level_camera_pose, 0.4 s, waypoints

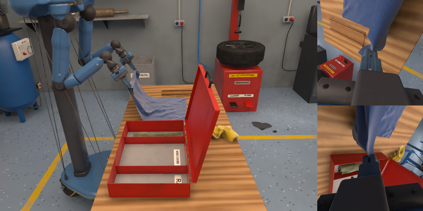R -208 576 1419, 55 83 -2, 75 -49 44, 2. L -202 577 1754, 55 83 -1, -83 55 2, 2. Base. Camera 834, -2 45 89, 100 4 0
R448644605555583498575451544002 L449644688555583499417555502002 B500500500

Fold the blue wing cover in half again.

R443650605552585499579453540003 L444650688552586499414552502004
